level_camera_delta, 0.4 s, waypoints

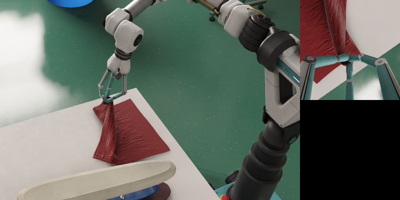R -13 1258 1301, -21 97 -11, -84 -12 53, 0, tips 0 -8 197, 0 -1 199, -10 5 198. Base. Camera 1336, 8 69 72, 99 -12 0

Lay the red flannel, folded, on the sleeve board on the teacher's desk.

R520509514495500508513t500513495i479488489m519490492 B500500500
